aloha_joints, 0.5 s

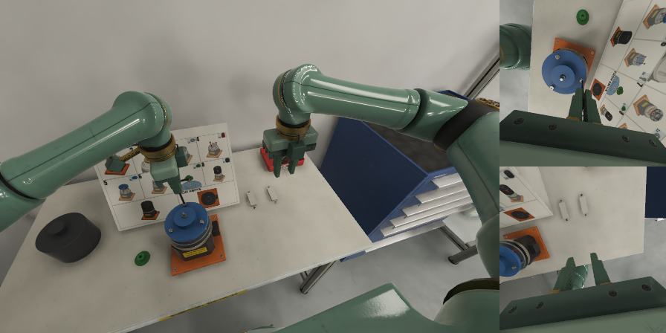R joints 84 49 -78 115 127 -120 108, 416 -214 263, 0 0 -100, -3 -100 0, 30. L joints 78 19 -73 92 119 -126 -154, 468 57 235, 1 -1 -100, 100 4 1, 4. Torso joints 410. Base. Camera 120 -25 628, 66 -21 -72, -31 -95 0
[1.359, 0.325, -1.278, 1.602, 2.074, -2.194, -2.693, 0.04, 1.466, 0.859, -1.353, 2.005, 2.222, -2.099, 1.878, 0.27, 0.410, 0.000, 0.000, 0.000]

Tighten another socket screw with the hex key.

[1.477, 0.345, -1.426, 1.599, 2.093, -2.029, -1.916, 0.00, 1.466, 0.859, -1.353, 2.005, 2.221, -2.099, 1.878, 0.27, 0.410, 0.000, 0.000, 0.000]
